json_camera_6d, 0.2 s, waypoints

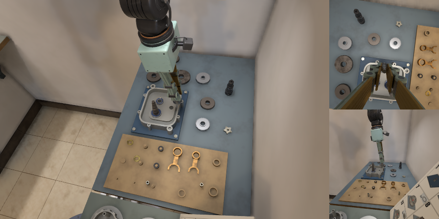R 39 -58 743, 24 55 80, -23 83 -50, 15. Camera 733, -10 -53 -84
{"arm": {"position": [0.039, -0.058, 0.743], "rotation": [0.942, 0.067, -0.329, -0.234, 0.834, -0.500], "gripper": 0.015}}

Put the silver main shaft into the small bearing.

{"arm": {"position": [0.005, -0.075, 0.759], "rotation": [0.946, 0.065, -0.317, -0.225, 0.837, -0.498], "gripper": 0.007}}
